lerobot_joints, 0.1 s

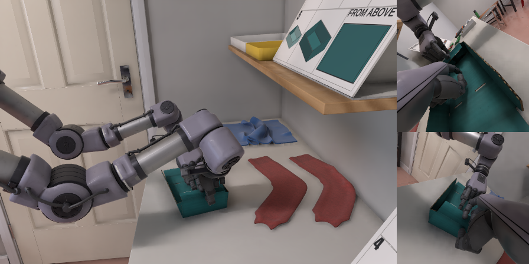R joints 44 -4 68 40 -102 -72, 613 -111 40, 2 8 -100, 7 99 9, 9, tips 16 30 108, 23 65 104, 5 44 74, -11 40 66, -27 37 60. L joints 38 -11 67 36 -89 -81, 618 41 -3, 18 -16 -97, -2 99 -16, 0, tips 32 -78 95, 27 -115 119, 5 -40 64, -11 -37 58, -27 -36 55. Torso joints 363. Base. Camera 413 -790 490, 25 90 -35, 95 -29 -6
{"right_j1.pos": 43.6, "right_j2.pos": -3.8, "right_j3.pos": 68.0, "right_j4.pos": 39.6, "right_j5.pos": -102.1, "right_j6.pos": -71.5, "right_grip.pos": 10, "right_thumb_x.pos": 15.6, "right_thumb_y.pos": 30.2, "right_thumb_z.pos": 108.3, "right_index_x.pos": 22.7, "right_index_y.pos": 65.1, "right_index_z.pos": 103.9, "right_middle_x.pos": 5.0, "right_middle_y.pos": 43.8, "right_middle_z.pos": 74.2, "right_ring_x.pos": -11.3, "right_ring_y.pos": 40.0, "right_ring_z.pos": 66.0, "right_little_x.pos": -27.0, "right_little_y.pos": 37.4, "right_little_z.pos": 59.8, "left_j1.pos": 37.9, "left_j2.pos": -11.1, "left_j3.pos": 67.4, "left_j4.pos": 35.9, "left_j5.pos": -88.9, "left_j6.pos": -81.0, "left_grip.pos": 0, "left_thumb_x.pos": 32.3, "left_thumb_y.pos": -78.0, "left_thumb_z.pos": 94.6, "left_index_x.pos": 27.0, "left_index_y.pos": -115.3, "left_index_z.pos": 118.9, "left_middle_x.pos": 5.0, "left_middle_y.pos": -40.4, "left_middle_z.pos": 64.0, "left_ring_x.pos": -11.2, "left_ring_y.pos": -37.5, "left_ring_z.pos": 58.2, "left_little_x.pos": -26.8, "left_little_y.pos": -36.2, "left_little_z.pos": 54.5, "t1.pos": 363.2, "forward.pos": 0.0, "left.pos": 0.0, "turn_left.pos": 0.0}

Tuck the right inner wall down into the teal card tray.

{"right_j1.pos": 42.5, "right_j2.pos": -3.7, "right_j3.pos": 68.3, "right_j4.pos": 36.9, "right_j5.pos": -102.4, "right_j6.pos": -72.0, "right_grip.pos": 9, "right_thumb_x.pos": 15.6, "right_thumb_y.pos": 31.5, "right_thumb_z.pos": 108.3, "right_index_x.pos": 22.7, "right_index_y.pos": 65.1, "right_index_z.pos": 109.9, "right_middle_x.pos": 5.0, "right_middle_y.pos": 43.9, "right_middle_z.pos": 74.8, "right_ring_x.pos": -11.5, "right_ring_y.pos": 39.9, "right_ring_z.pos": 66.1, "right_little_x.pos": -27.3, "right_little_y.pos": 37.4, "right_little_z.pos": 59.1, "left_j1.pos": 36.2, "left_j2.pos": -14.2, "left_j3.pos": 66.6, "left_j4.pos": 27.3, "left_j5.pos": -87.6, "left_j6.pos": -81.4, "left_grip.pos": 0, "left_thumb_x.pos": 32.3, "left_thumb_y.pos": -78.1, "left_thumb_z.pos": 94.4, "left_index_x.pos": 24.7, "left_index_y.pos": -92.8, "left_index_z.pos": 125.9, "left_middle_x.pos": 5.0, "left_middle_y.pos": -40.1, "left_middle_z.pos": 64.3, "left_ring_x.pos": -11.2, "left_ring_y.pos": -37.5, "left_ring_z.pos": 58.2, "left_little_x.pos": -26.6, "left_little_y.pos": -36.3, "left_little_z.pos": 54.6, "t1.pos": 360.7, "forward.pos": -0.1, "left.pos": 0.0, "turn_left.pos": 0.0}
